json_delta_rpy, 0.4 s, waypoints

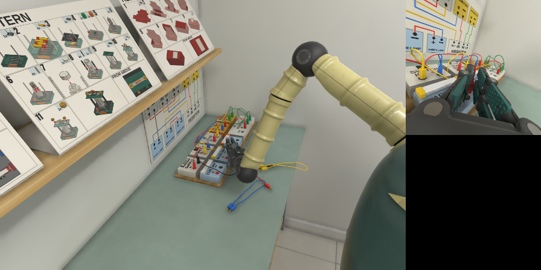R 847 -175 913, 88 -47 -5, -47 -88 0, 11. Base. Camera 14 616 1647, 69 -52 -51, -63 -77 -6

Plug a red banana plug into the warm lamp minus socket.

{"arm": {"position": {"x": 0.2, "y": -0.2, "z": -3.3}, "rotation": {"roll": 0.0, "pitch": 0.7, "yaw": 0.0}, "grip": 0.00}}
